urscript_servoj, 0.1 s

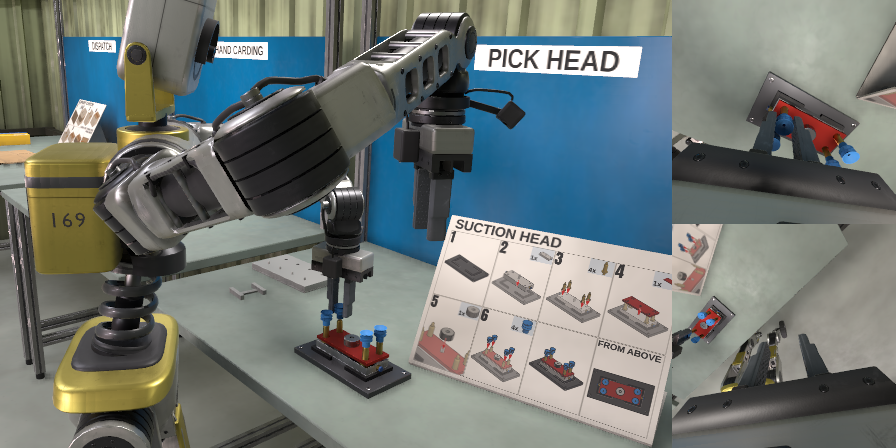R joints 129 60 -100 106 -65 107 -132, 379 -278 372, 0 0 -100, 0 -100 0, 40. L joints 89 37 -106 117 -99 76 -53, 360 115 92, 0 1 -100, 72 -70 -1, 22. Torso joints 483. Base. Camera 133 -929 563, 19 94 -27, 98 -19 3
servoj([2.2496, 1.0385, -1.7537, 1.8441, -1.1301, 1.8670, -2.3067]) # right
rq_move(161) # right
servoj([1.5493, 0.6439, -1.8506, 2.0414, -1.7207, 1.3242, -0.9250]) # left
rq_move(204) # left
set_torso([0.483])
set_base([0.000, 0.000, 0.0000])

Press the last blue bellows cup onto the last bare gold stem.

servoj([1.5391, 0.6410, -1.8564, 2.0354, -1.7319, 1.3171, -0.9244]) # left
rq_move(255) # left
